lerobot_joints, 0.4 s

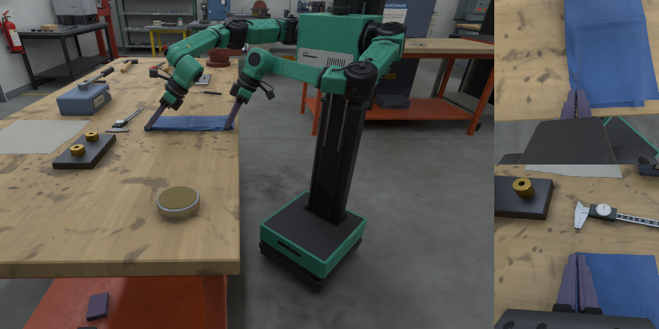R joints 93 23 -113 37 -107 57 71, 694 -289 902, 50 -40 -77, -68 -73 -6, 2. L joints 69 12 -81 96 54 -76 39, 506 -111 902, 32 -30 -90, -69 -73 0, 3. Torso joints 736. Camera 1148 578 1280, -64 -59 -49, -69 73 1
{"right_j1.pos": 92.8, "right_j2.pos": 22.7, "right_j3.pos": -113.4, "right_j4.pos": 36.8, "right_j5.pos": -106.9, "right_j6.pos": 56.9, "right_j7.pos": 70.7, "right_grip.pos": 3, "left_j1.pos": 69.1, "left_j2.pos": 12.1, "left_j3.pos": -81.1, "left_j4.pos": 95.9, "left_j5.pos": 53.7, "left_j6.pos": -75.7, "left_j7.pos": 38.9, "left_grip.pos": 3, "t1.pos": 736.0}

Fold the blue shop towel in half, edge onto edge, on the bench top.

{"right_j1.pos": 92.1, "right_j2.pos": 20.5, "right_j3.pos": -115.0, "right_j4.pos": 37.0, "right_j5.pos": -110.8, "right_j6.pos": 52.9, "right_j7.pos": 77.6, "right_grip.pos": 3, "left_j1.pos": 68.9, "left_j2.pos": 13.7, "left_j3.pos": -80.5, "left_j4.pos": 94.3, "left_j5.pos": 54.7, "left_j6.pos": -74.3, "left_j7.pos": 35.9, "left_grip.pos": 27, "t1.pos": 735.9}
